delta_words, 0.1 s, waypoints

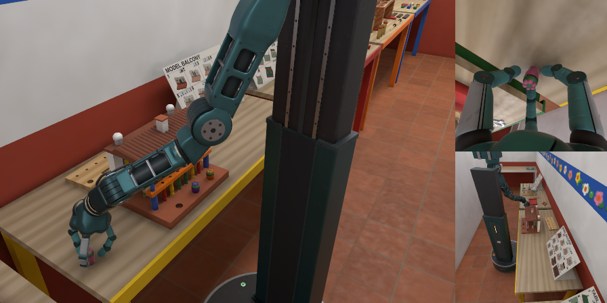R -360 742 686, -19 97 -13, 88 11 -47, 42, tips 0 -29 153, 26 15 152, -25 15 153. Base. Camera 774, 0 53 85, 100 0 0

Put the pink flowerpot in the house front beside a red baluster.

R up 1 tipaway 0 close 6t500505500i496498500m505497500
